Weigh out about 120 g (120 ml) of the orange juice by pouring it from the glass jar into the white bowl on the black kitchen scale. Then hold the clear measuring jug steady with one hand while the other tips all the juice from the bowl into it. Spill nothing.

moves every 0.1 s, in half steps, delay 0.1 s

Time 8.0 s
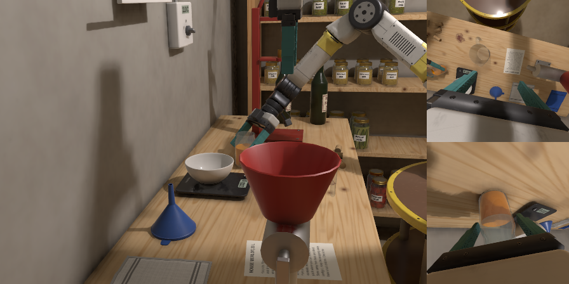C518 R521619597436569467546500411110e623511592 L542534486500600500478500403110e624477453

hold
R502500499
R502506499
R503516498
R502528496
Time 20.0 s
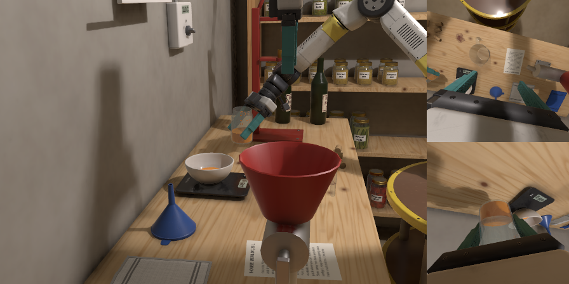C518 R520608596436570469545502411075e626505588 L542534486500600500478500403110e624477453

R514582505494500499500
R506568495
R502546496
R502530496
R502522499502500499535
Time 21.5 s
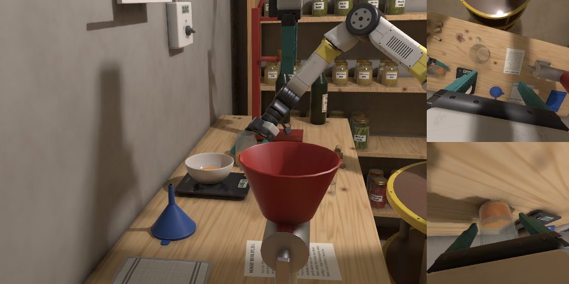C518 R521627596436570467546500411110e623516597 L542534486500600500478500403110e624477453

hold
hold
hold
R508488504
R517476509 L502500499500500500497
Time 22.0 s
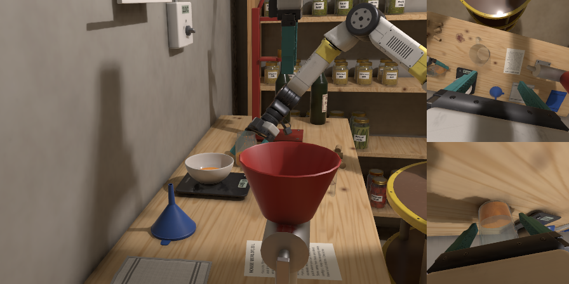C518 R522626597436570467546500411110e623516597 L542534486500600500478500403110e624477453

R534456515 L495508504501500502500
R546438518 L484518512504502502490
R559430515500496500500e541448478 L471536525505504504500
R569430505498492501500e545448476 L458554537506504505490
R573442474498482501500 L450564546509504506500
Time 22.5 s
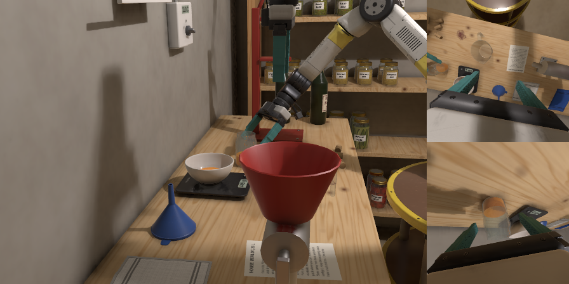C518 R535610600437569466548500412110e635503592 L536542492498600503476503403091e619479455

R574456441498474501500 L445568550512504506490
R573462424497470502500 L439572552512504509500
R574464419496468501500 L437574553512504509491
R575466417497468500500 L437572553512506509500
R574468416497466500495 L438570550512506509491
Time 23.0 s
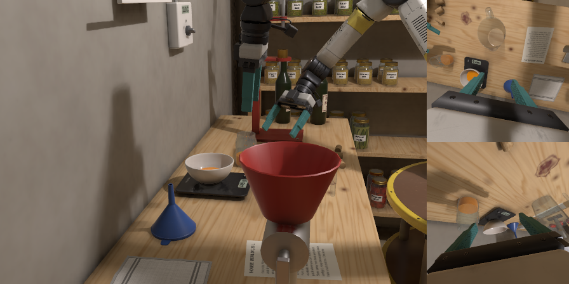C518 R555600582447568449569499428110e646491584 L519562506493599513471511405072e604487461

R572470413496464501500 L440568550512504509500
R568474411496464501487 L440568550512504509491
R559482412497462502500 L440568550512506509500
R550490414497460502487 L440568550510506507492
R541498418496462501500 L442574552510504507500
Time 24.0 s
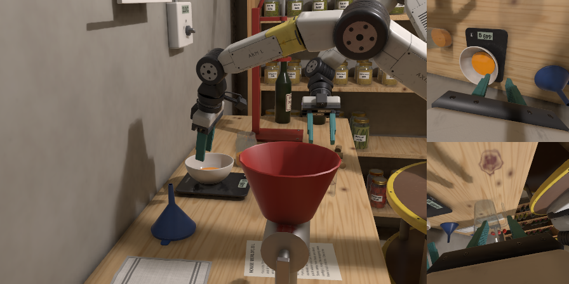C518 R577598539492562422599499489049e642490579 L490602533485594529463522410042e577514474

R508528431498468501500 L500514503
R506530435498472501500
R505526451498482501500
R503518468 L502498499
R503508485500498500500
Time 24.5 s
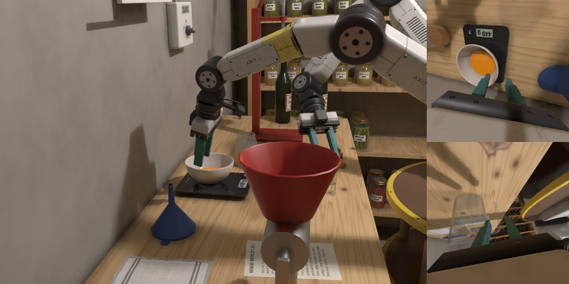C518 R578605524508561421599500510036e630496581 L490604533484594530462522410042e577515474

R501502494500500500503
hold
R502498499
hold
R502498499500500500496
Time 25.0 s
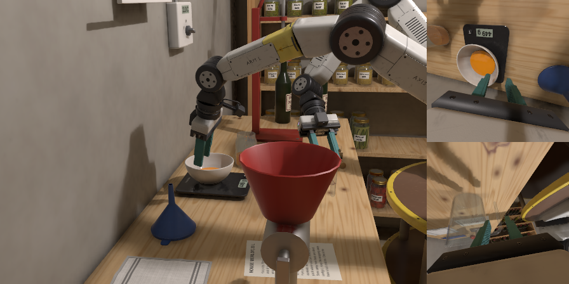C518 R578606524508561421599500510039e630496581 L490604533484594530462522410042e577515474

hold
hold
R502498499501500502505
hold
L503496498
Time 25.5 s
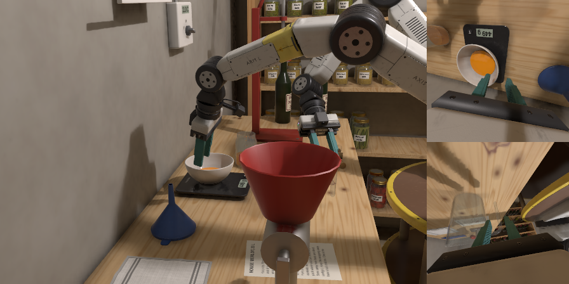C518 R578606524508562422599500510034e630496580 L490604533484594530462522410042e577515474

L505496496
hold
hold
hold
R504506492 L501504502
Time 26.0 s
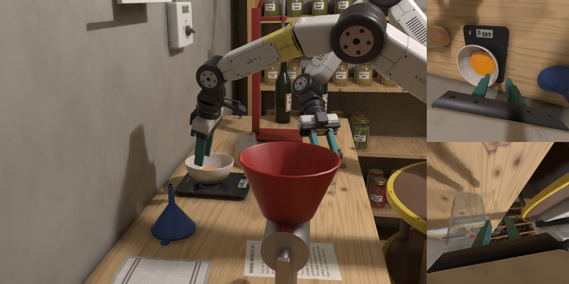C518 R578606524508562422599500510034e630496580 L490603533484594530462522410042e577514474

R505512484 L499514506
R505520471500498500500 L496530508
R506528462 L494544509
R507534457 L494552512
R508532458e468520497 L495548514
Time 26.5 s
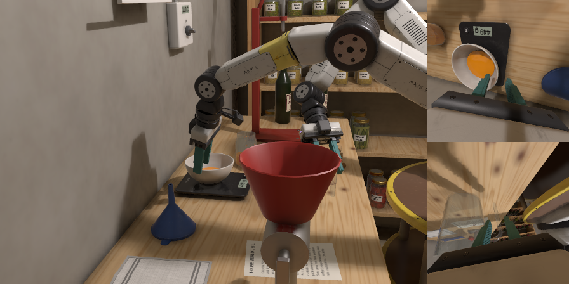C518 R579611517509561422599500511034e627499581 L489611535484594530462522410042e575518476

R507522470500500500500 L496534511
R502512483 L498518504
R501504492 L501506502
hold
hold
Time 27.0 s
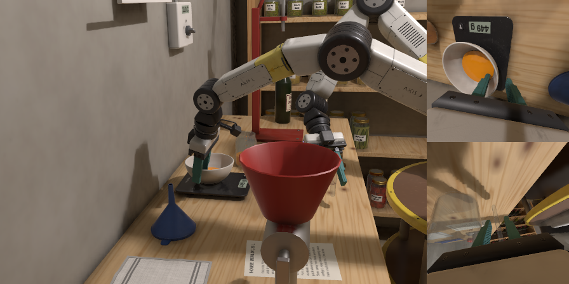C518 R580616511509561421599500511034e622502580 L488618538484594530462522410042e572524478

R502500499500500500466 L502498499500500500460
L502498499500500500460
L502498499500500500460
hold
L502498499500500500466
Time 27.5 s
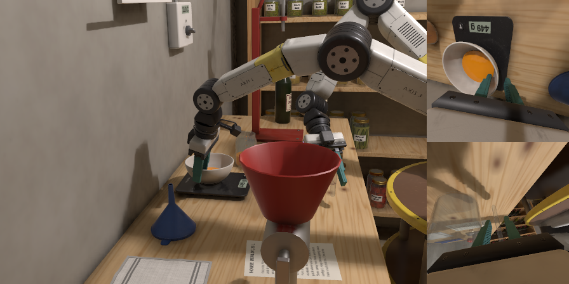C518 R580616511509561421599500511016e622502580 L488618538484594530462522410013e572524478

hold
hold
hold
hold
L500492497
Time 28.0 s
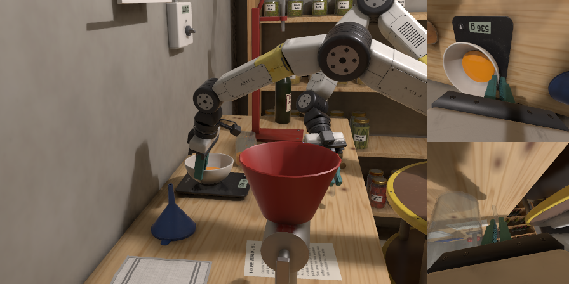C518 R580616511508561421599501511010e622502581 L488618538484594530462522410010e572524479

L500484497
L502470499
L503462500
L501464502
L502472499
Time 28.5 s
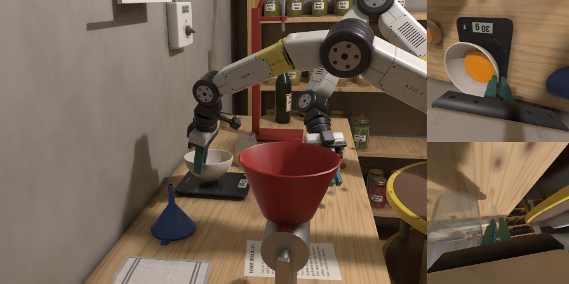C518 R580616511508561421599502511009e622502581 L487612538484594529462521410010e573522479

L502482499
hold
L503496500504500499500
hold
hold
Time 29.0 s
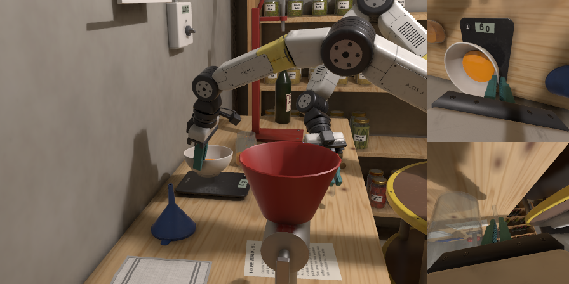C518 R580616511508561421599502511009e622502581 L487611538484594530462522410010e574521478

L503488498
L503476498503502500500
L505458496
L507444492504504499500
L515424483503508500500
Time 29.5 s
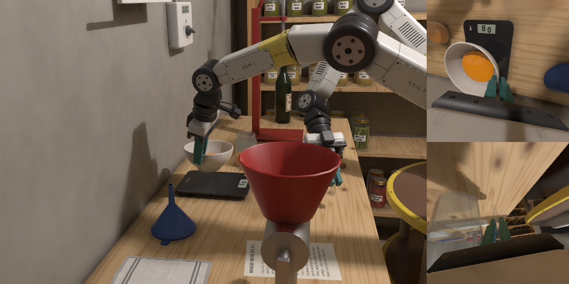C518 R580616511508561421599502511009e622502581 L488603537485594531460523411010e575518477

L527414469500512503500
R503500498 L542418456496516505500
L554434442492520506500
L563450431490522507500
L569462425489524508500
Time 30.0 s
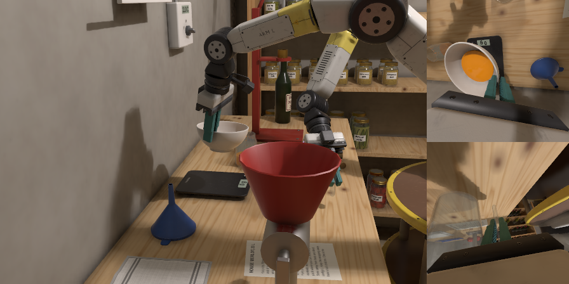C518 R580616511508561421599501511009e622502581 L500584524484595527445514418010e588500466

L571468421487524510500
L572468423489524508500
L572468423488526507500
L571470425486526508500
L567472429486524511500
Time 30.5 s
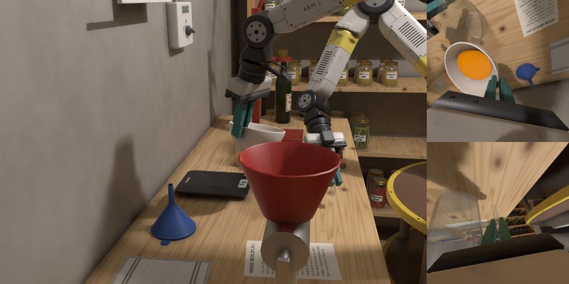C518 R580616511508561421599501511009e622502581 L519576503480596519426497433010e609484453

L561476438485520514500
L544480462485512517500
L526486485482506519500
L516488501483502518500
L513486507486500518500
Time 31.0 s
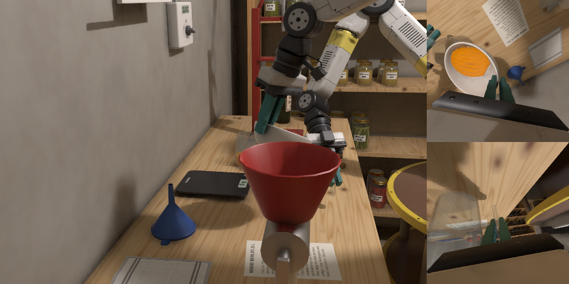C518 R580616511508561421599502511009e622502581 L529572494464593506422473444010e626477451

L514484505488500517500
L514484505488500517500
L512484506487500515500
L513484507487498515500
L516486508488498517500
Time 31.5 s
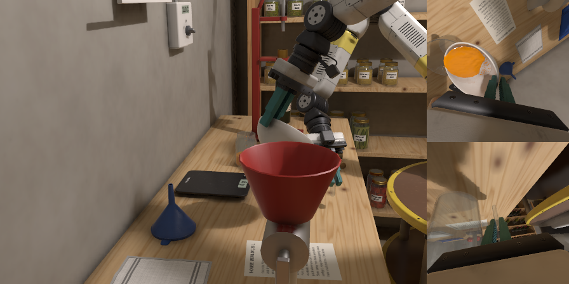C518 R580616511508561421599502511009e622502581 L532568496448585493429452449010e632475452

L517484509488500517500
L519482508488500517500
L519482508486500518500
L519482508486500518500
L518480511488500517500
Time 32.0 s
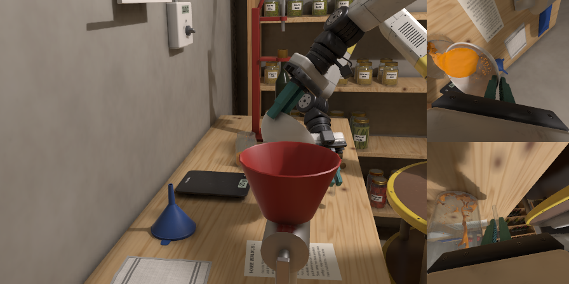C518 R580616511508561421599502511009e622502581 L536564498433572482439433457010e636474454

L518480511488500517500
L520482513486500518500
L520480513486500518500
L523478513486500518500
L524478515485500519500
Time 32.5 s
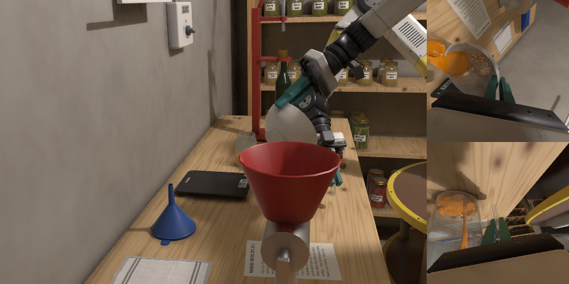C518 R580616511508561421599502511010e622502581 L541559502422556473453419467010e636474458

L526478518483500521500
L530476520481500525500
L533474523479500529500
L533476523479498529500
L533478523481498527500
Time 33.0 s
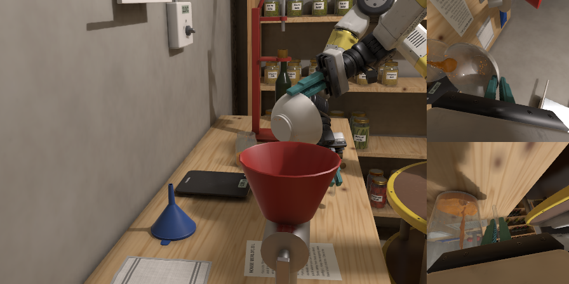C518 R580616511508561421599502511010e622502581 L549553508411530465474405483010e632475469

L529482518483500523500
L523486513486500518500
L516490508490500513500
L511494504493500508500
L506496501498500504500
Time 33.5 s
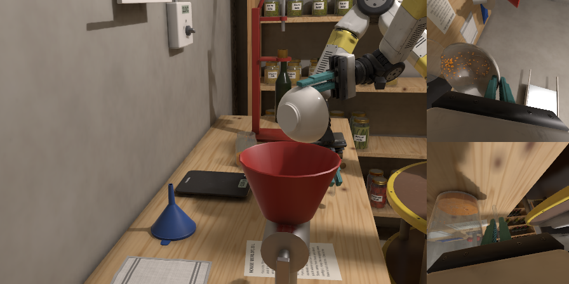C518 R580616511508561421599502511010e622502581 L554550512408512462489401495010e630478478

L503498498
hold
hold
hold
hold
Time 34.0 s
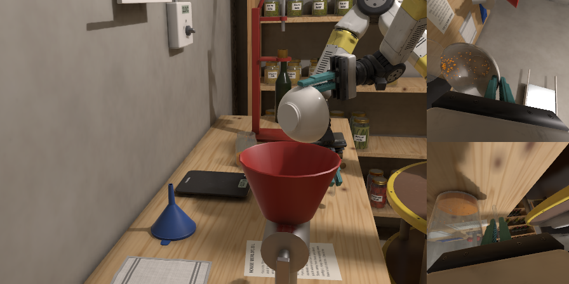C518 R580616511508561421599502511010e622502581 L554550512408512463489401494010e630478478

L500498497
hold
hold
hold
L503498498
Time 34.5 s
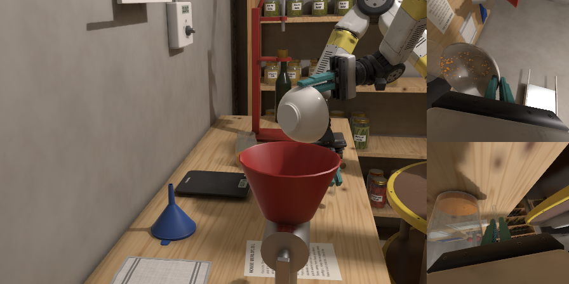C518 R580616511508561421599502511010e622502581 L554550512408512462489401494010e629478478

hold
hold
hold
hold
hold
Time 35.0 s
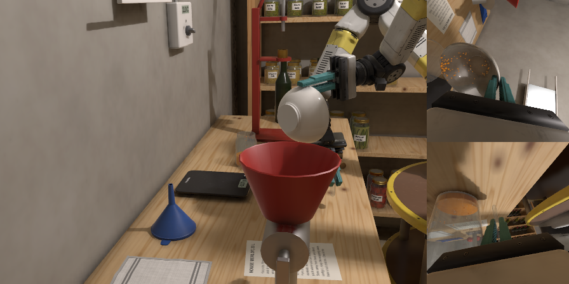C518 R580616511508561421599502511010e622502581 L554550512408512463489401494010e629478478

hold
hold
L498498494503500498500
L493500490505500494500
L482502483509500488500
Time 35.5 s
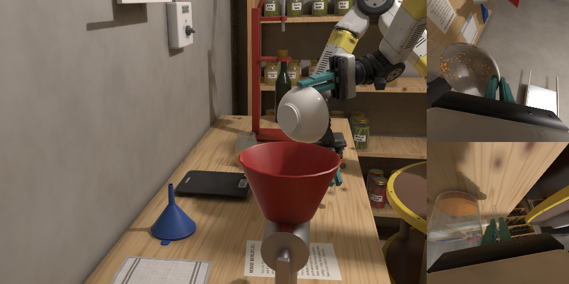C518 R580616511508561421599502511010e622502581 L553550511409516463486401492010e630477476

L474506479514500482500
L470508477519500475500
L468510481523498475500
L463514491525496476500
L458520504525494476500
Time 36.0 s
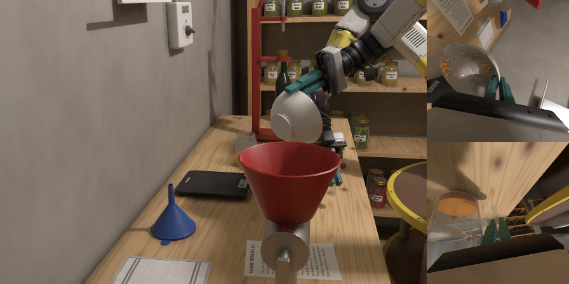C518 R580616511508561421599502511010e622502581 L544554507416543467465410474010e633475465

L455524514526492478500
L453526521527490479500
L453526524528490481500
L455526524528490481500
L455528524527490479500
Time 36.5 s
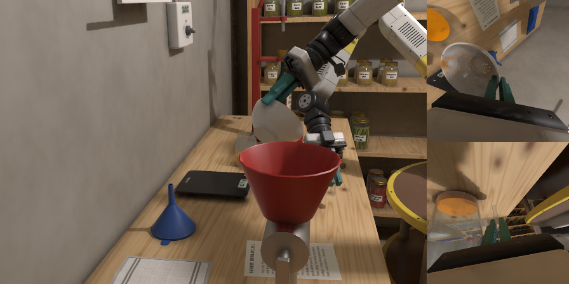C518 R580616511508561421599502511010e622502581 L530562513431567474452430448010e624478467

L455528524529490478500
L453528524530490480500
L451526525528490481500
L452526526528490481500
L452526526528490481500
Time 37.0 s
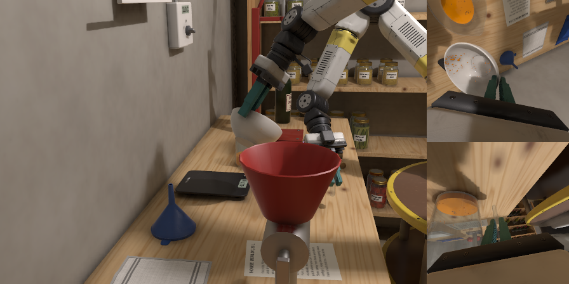C518 R580616511508561421599502511010e622502581 L516571521449585488446457427010e610484469

L452524526527490479500
L453524528529490478500
L455526527530490480500
L456526528528490481500
L455524530528490481500
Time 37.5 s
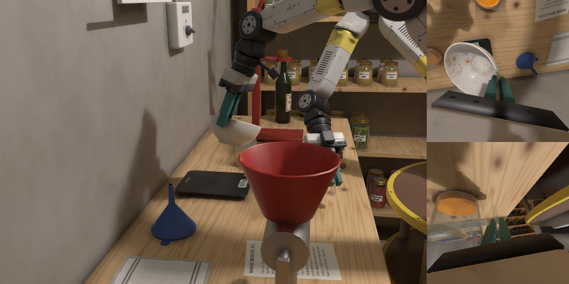C518 R580616511508561421599502511010e622502581 L504578528466594506448487416010e596493469

L453528528530488480500
L453540528530488480500
L455554527527490479500
L463574521522492483500
L474590512517494489500
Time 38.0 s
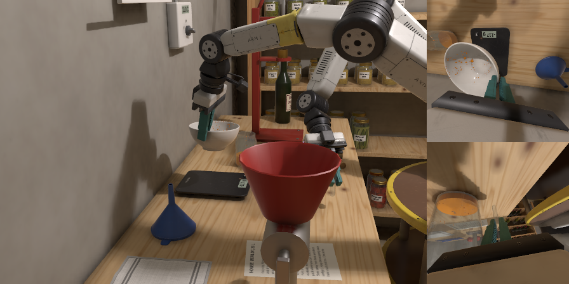C518 R580616511508561421599502511010e622502581 L489593536485594529458520411010e575517470

L488594507
L500590503
L504572502e479540496
L504550499e482534496
L503532498
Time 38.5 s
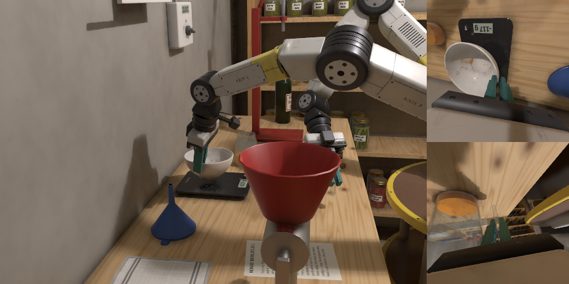C518 R580616511508561421599502511010e622502581 L487615538486594532460524412010e569527469

R503500498500500497524 L503522498502500499532
L503510498
L503504498
hold
hold
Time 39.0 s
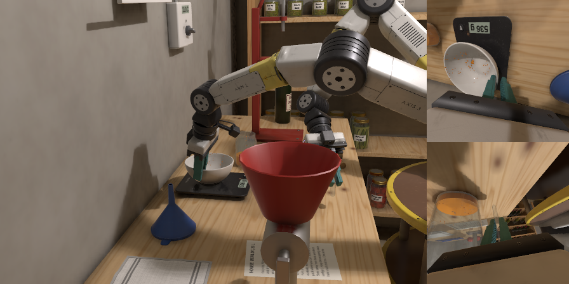C518 R580616511508561421599501511032e622502581 L487619538486594533460525412037e568529468

hold
hold
hold
hold
hold
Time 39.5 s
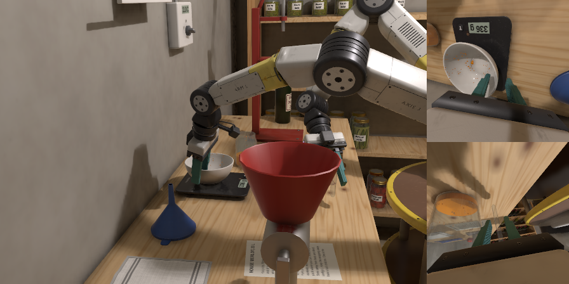C518 R580616511509561421599500511034e622502581 L487619538486594533460525412042e568529468

L504496499
hold
hold
hold
R500492510 L504490495
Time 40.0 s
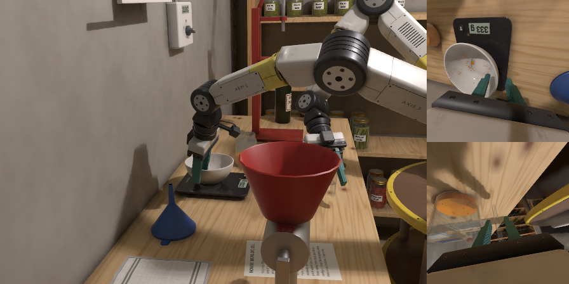C518 R580616511509561421599500511034e622502581 L488618538486594533460525412042e568529468

R499484521 L506476491
R498468540 L511452484
R500450556500500500510 L515434476500500500515
R512432559 L516420468
R523420550500500500526 L516418462500500500530
